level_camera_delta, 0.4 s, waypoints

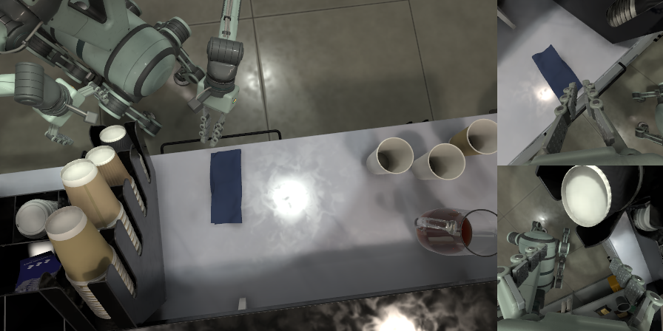R -392 894 245, 0 100 0, -61 0 -79, 116. L -97 931 212, -20 81 -55, -90 7 42, 13. Camera 1786, 0 99 15, 100 0 0

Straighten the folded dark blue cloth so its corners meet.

R500500500 L530514402481451504487
